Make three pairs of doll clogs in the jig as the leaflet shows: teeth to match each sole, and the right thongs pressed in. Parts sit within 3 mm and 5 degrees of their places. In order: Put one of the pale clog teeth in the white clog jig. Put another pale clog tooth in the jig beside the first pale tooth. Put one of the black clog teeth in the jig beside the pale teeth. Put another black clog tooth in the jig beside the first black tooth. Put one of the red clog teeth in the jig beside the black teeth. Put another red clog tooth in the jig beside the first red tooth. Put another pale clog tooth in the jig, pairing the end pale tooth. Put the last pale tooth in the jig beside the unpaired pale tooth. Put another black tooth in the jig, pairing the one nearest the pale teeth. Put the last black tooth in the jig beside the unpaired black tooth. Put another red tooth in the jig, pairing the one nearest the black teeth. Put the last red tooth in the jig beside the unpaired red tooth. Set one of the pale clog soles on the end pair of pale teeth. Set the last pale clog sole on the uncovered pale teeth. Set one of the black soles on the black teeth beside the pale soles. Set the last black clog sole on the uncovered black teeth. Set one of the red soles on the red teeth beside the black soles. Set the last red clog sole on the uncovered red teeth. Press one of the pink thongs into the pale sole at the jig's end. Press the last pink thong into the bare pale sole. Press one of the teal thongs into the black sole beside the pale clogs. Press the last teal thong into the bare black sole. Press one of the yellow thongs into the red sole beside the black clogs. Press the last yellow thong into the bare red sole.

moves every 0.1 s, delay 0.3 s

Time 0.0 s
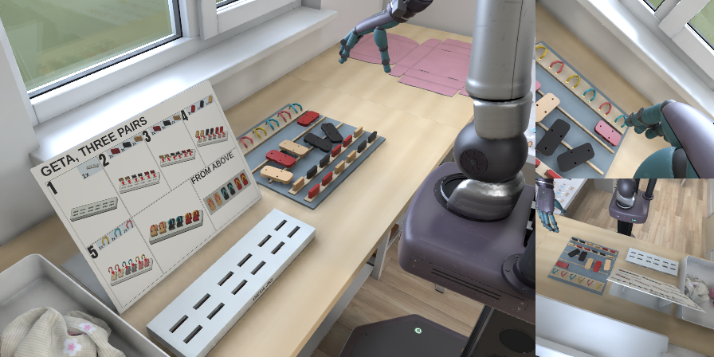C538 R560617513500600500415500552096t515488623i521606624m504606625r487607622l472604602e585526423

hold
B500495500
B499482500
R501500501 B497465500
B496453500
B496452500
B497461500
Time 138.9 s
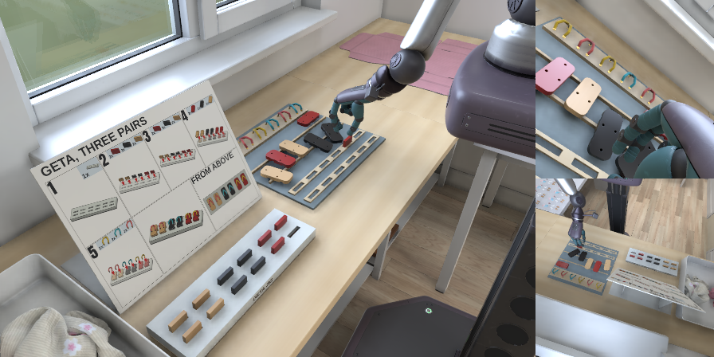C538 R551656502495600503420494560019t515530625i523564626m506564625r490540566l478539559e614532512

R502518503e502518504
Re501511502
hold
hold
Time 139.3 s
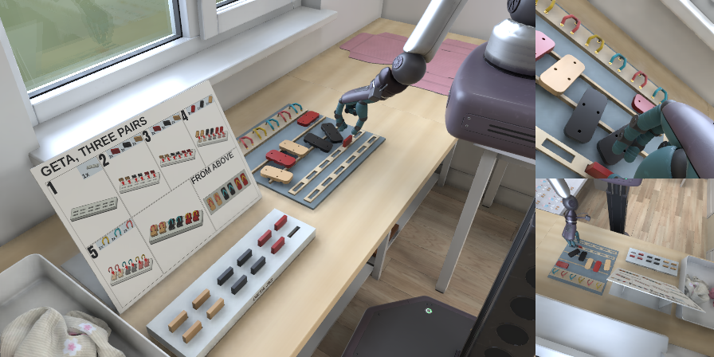C538 R555663510496600503420495560019t515530625i523564626m506564625r490540566l478539559e620535512

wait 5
R500499498
hold
hold
R500500499
hold
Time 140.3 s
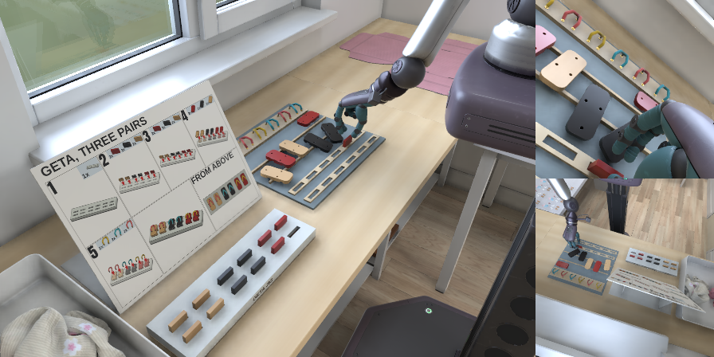C538 R555664510496600503420494560019t515530625i523564626m506564625r490540566l478539559e620538513

hold
R500505499500500499500
R501511499
R501514500
R501514500
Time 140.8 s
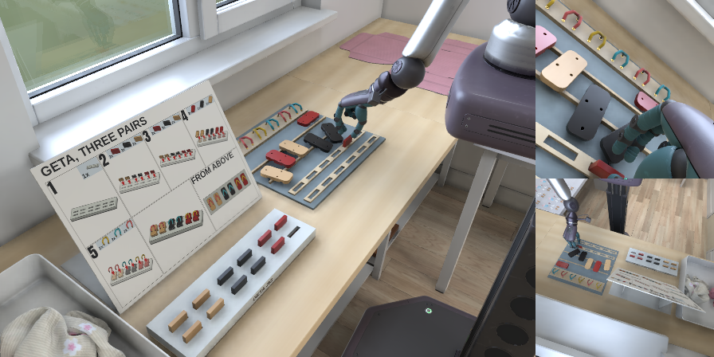C538 R555665510496600503420495560019t515530625i523564626m506564625r490540566l478539559e620538513

hold
R500505499
hold
Rt500506500i500494500m501495500
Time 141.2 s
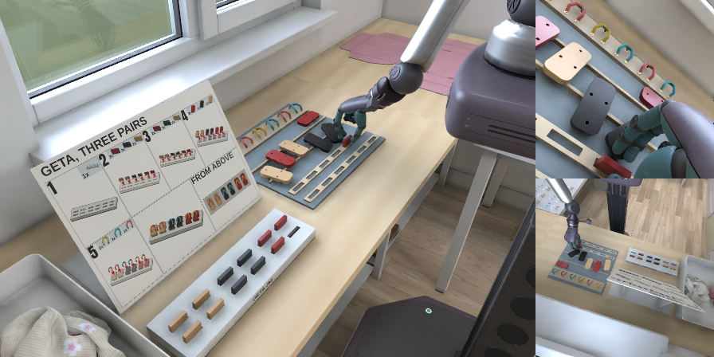C538 R555669510496600503420495560019t515530625i523564626m506564625r490540566l478539559e619542514

hold
R501499499t500506500i500494500m500495500
Rt500506500i500493500m500495500
Rt500505500i500494500m500495500
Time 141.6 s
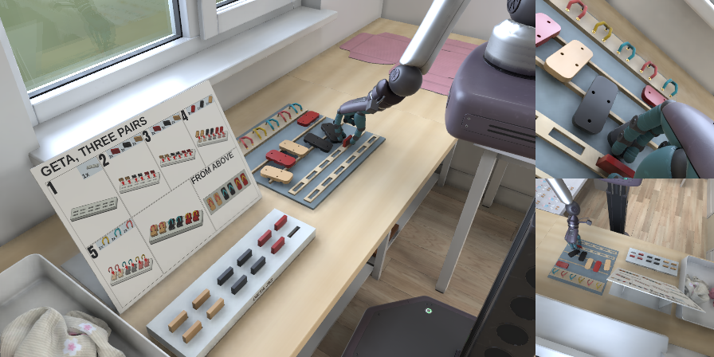C538 R555670510496600503420495560012t515533625i524560626m507560625r490540566l478539559e619542514

Rt500502500i500493499m500495500
Rt501505498i499497498m500499499
Rt501510496i499496498m499498498r500500498l500500499
Rt502516495i499495498m499497498r500500497l501500497
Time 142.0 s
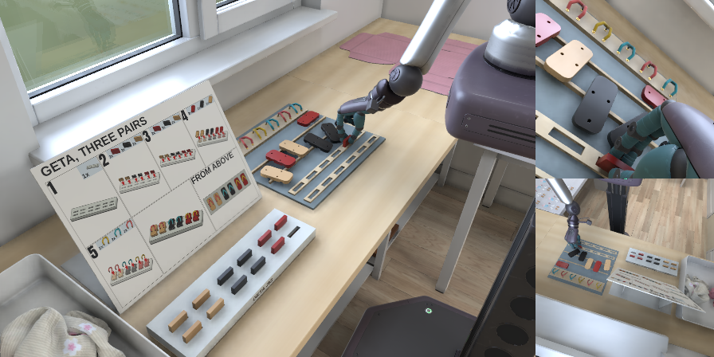C538 R555670510496600503420495560005t515536625i524555627m507556626r490540566l478539559e619542514

Ri499494498m499495498
Rt502513496r500500497
Ri498492497m500494497r500500497l501500498
Rl500500498
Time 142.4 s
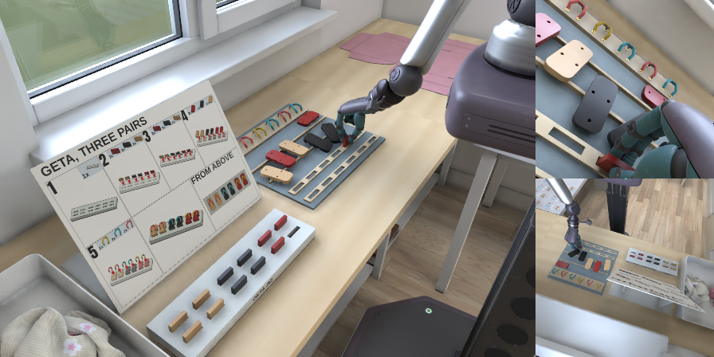C538 R555670510496600503420495560004t515537624i524555626m506557625r490540564l479539557e619542514

Rr500500497l500500498
Rr500500497l500500498
hold
Rr500501498l500501498
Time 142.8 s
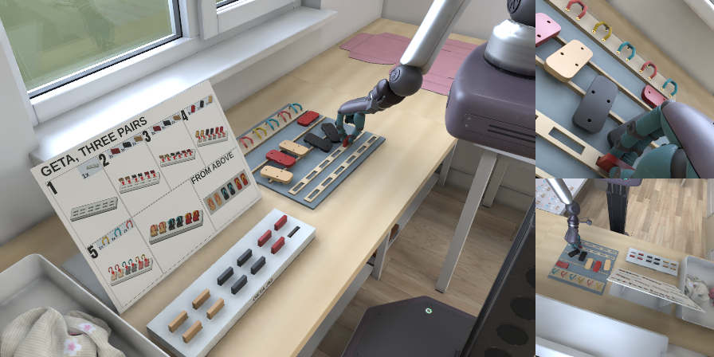C538 R555670510496600503420495560003t515537625i524555626m506556625r491540561l479540555e619542514

R500493499
R500482498
R497470492500500502500r499501499l500501499e505474496
R493461481500500503500e505471494
R486463466499500505500
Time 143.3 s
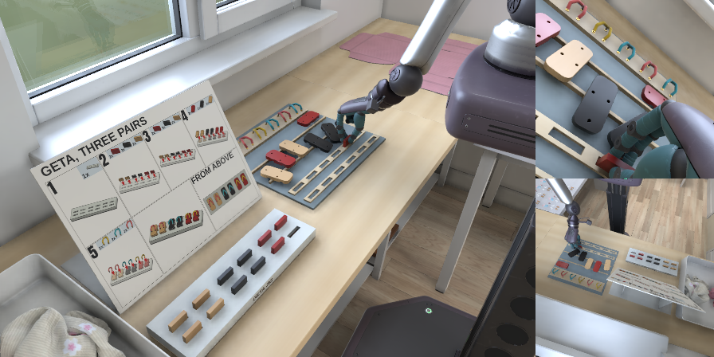C538 R555670510497600503420495560003t515537625i524555626m506556625r491541558l479540552e619542514

R480474452500500505500r500501499l500501499
R475487442499500504500
R472496437500500504500e465527508
R472500436500500503500e461537507
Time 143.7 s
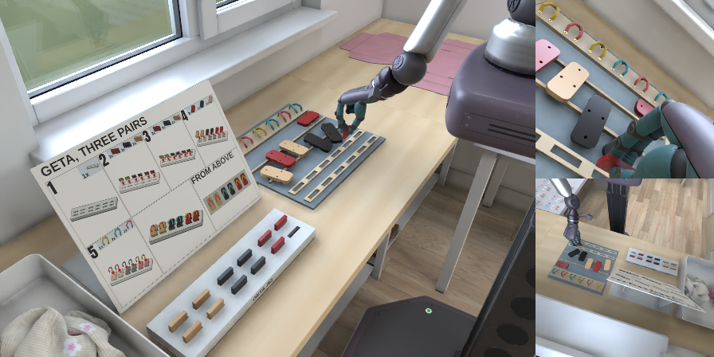C538 R552658504493600503421493560003t515537625i524555626m506556625r490542557l478541551e619533512

R473501436500500504500e459543505
R474500436500500503500e456547503
R473499435500500504500e453550497
R472499435500500504500e450553492
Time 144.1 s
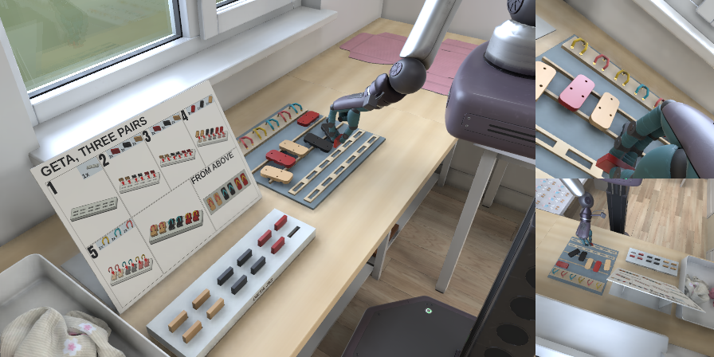C538 R543656484489599503421489561003t515537625i524555626m506556625r490542556l478542551e607543514

R473500435500500504500e448553488
R473500436500500504500e447553482
R473500437e448553476
R473500437500500503500
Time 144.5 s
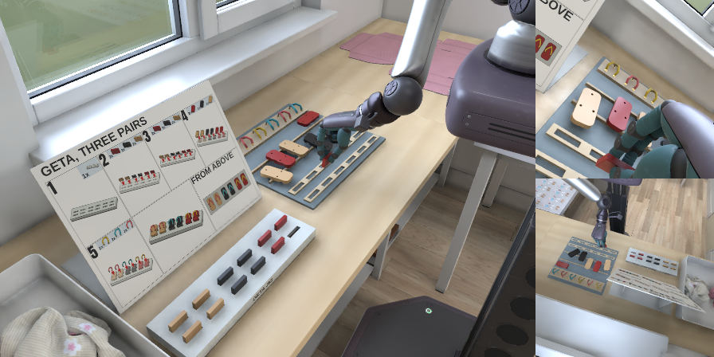C538 R534656463484599503422486561003t515537625i524555626m506556625r490542556l478542551e591560513

R472500436499500504500
R474501438499500504500e452545460
R476503442500500504500e458542459
R481507452500500504500e464531463
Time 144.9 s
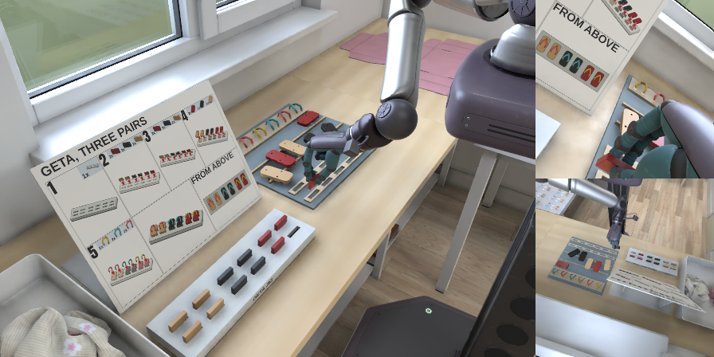C538 R526656445481598502422484561003t515537625i524555626m506556625r490542556l478542551e578573507

R486512465e467516468
R491516478500500503500e474507476
R495519489
R499517495500500502500
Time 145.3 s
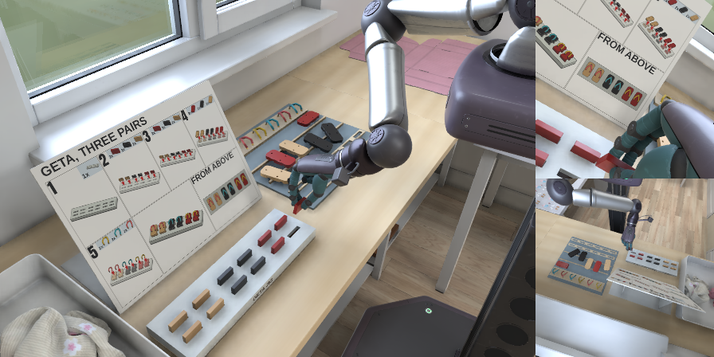C538 R517657426477597502423481561003t515537625i524555626m506556625r490542556l478542551e563587493

hold
hold
hold
R501500500
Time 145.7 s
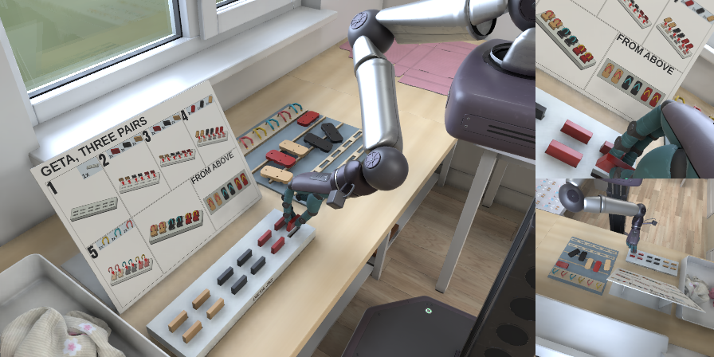C538 R514663420475597502424478561003t515537625i524555626m506556625r490542556l478542551e556590486

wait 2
Re485485495
Re471470489
Re459457481
Re458455475
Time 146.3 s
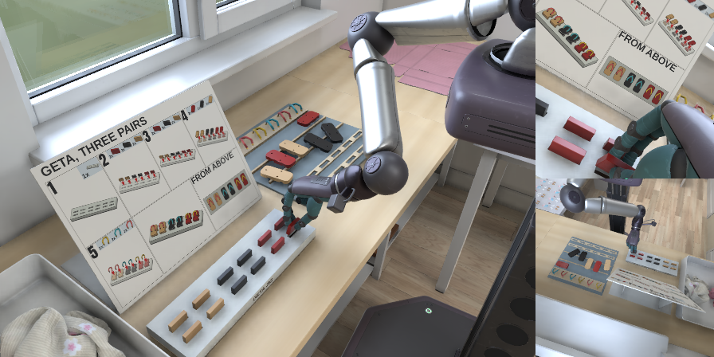C538 R515664420474597502424478561003t515537625i524555626m506556625r490542556l478542551e556589486

Re459454470
Re461454465
R501499500e466458464
R502501500502502501500e474475465
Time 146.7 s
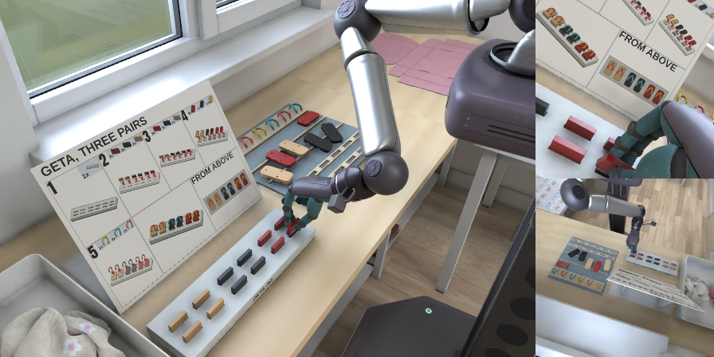C538 R514664420474597502423478561003t515537625i524555626m506556625r490542556l478542551e546579481

R502503500503504502500e482490471
R503505500
R502505500502503501500
R504503500
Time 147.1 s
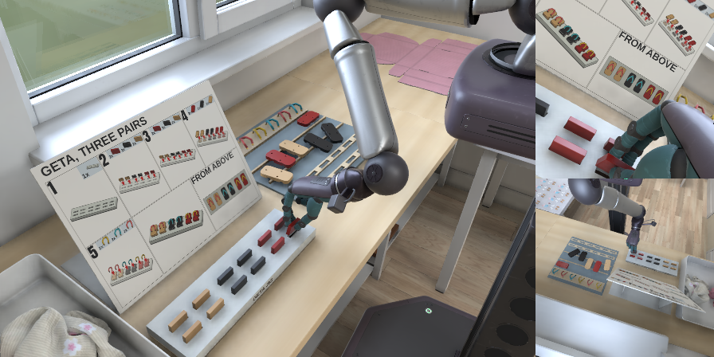C538 R515664420473596503424477561003t515537625i524555626m506556625r490542556l478542551e533565468

R505502500
R506502500
R505501501500500499500
R503500502499500497500
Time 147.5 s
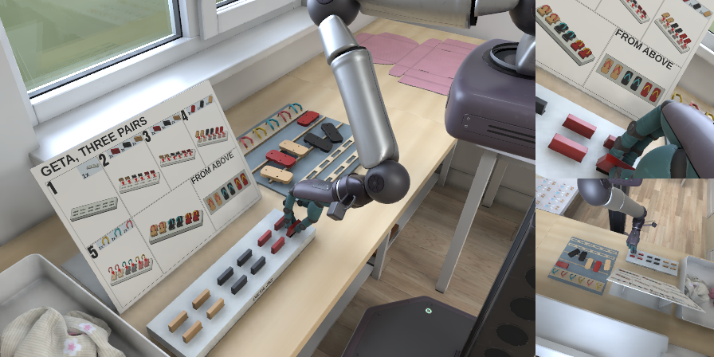C538 R515665420472596506427475563003t515537625i524555626m506556625r490542556l478542551e532567465

R501500503498500494500
R499501503497499491500
R497502502497499490500
R496503501499500489500
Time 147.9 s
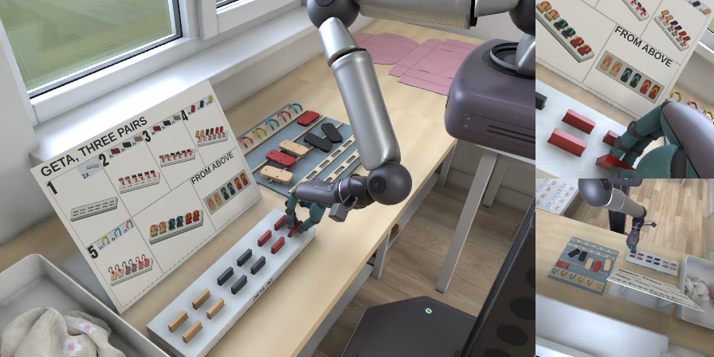C538 R516666420474596506426476563003t515537625i524555626m506556625r490542556l478542551e532566466

R495503500501500489500
R496503498502500490500
R497502498502500492500
hold
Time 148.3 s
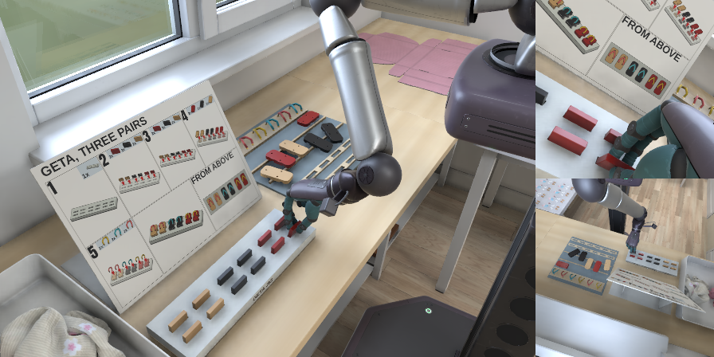C538 R515667420483599503424485563003t515537625i524555626m506556625r490542556l478542551e533563468

R500501499501500498500
hold
hold
Rm500495498r500501500
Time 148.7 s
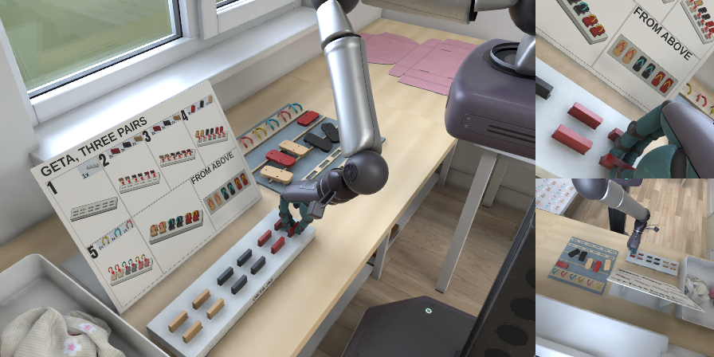C538 R514667420493600505423491563003t515537625i524555626m506556625r490542556l478542551e532561467

Rt501506498i499497499m500498499
R500500500t500499500i500501500m500501500r500499500
Rt500497500i500502500m500502500r500499500
R500498500t500495500i500504500m500504500
R501488500t501493500i500509500m500507500r500499502l500499502
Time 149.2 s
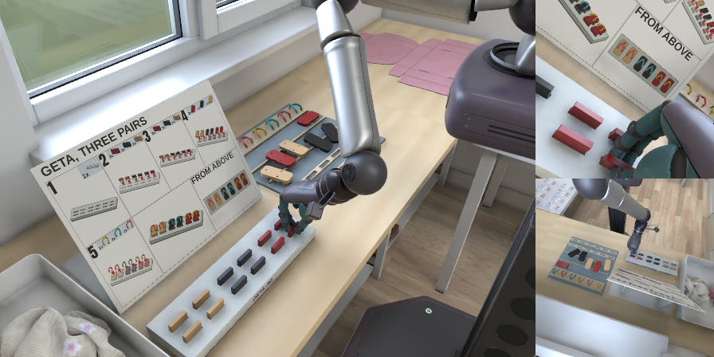C538 R514667420494600506423491563004t514537625i524555626m506557625r490543556l478542551e532561467

R502476504t501497500i500504500m500503500r500500503l500498504
R502465518499499500500t501488500i500513499m500513500r500499503l500499503
R503462534499499499500t500478500i499519500m500521500r500499506l501499505e521457535
R504471551499499498500t500468500i499531500m500529501l500500503e531459544
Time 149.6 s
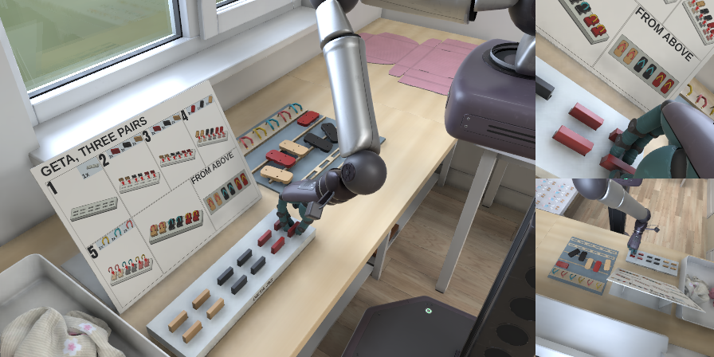C538 R514666420494600506423492563015t515532625i524562626m506562625r490541557l478542552e532558468

R505484563499499498500t500472500i499528500m500529500l500500503
R506494569t500481500r500500502l500500502
R506497572499499499500t500490499i500510499r500500502
R506498572499499499500r500500502l501499502e546470538
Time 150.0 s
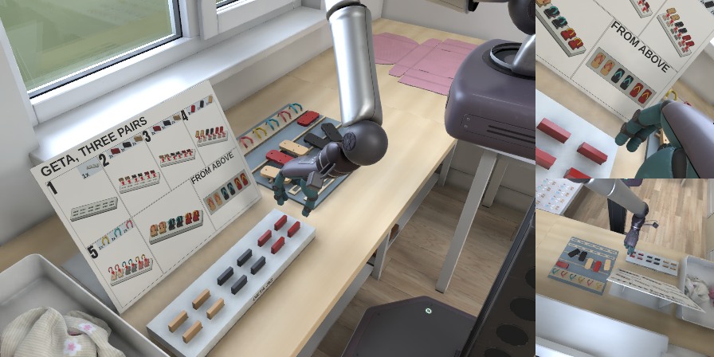C538 R514656428495600505422493562054t515512625i524581626m507582626r490540563l478540556e537548476

R505498572e547470535
R505499573499500498500e547474530
R504498573499500498500
R503498573
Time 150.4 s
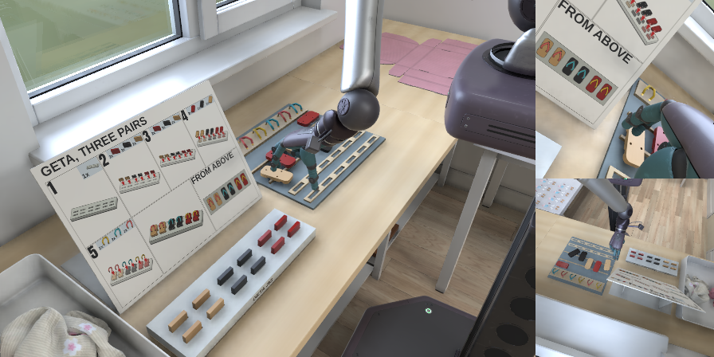C538 R516654454496600504421495562093t515493624i523601625m507601625r490540565l479540559e555535493

R503498572499499499500
R503501569
R503505562499499499500e528495513
R502512548
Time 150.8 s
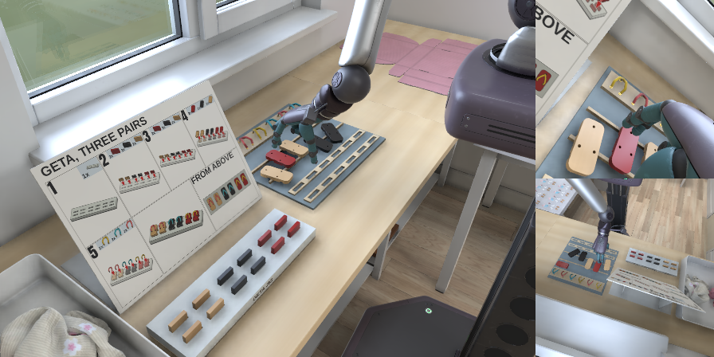C538 R517654475498600503421497561094t515492624i523602625m507601625r490540566l479539559e565529499

R502519534499500499500
R502524519
R501524510
R501518503
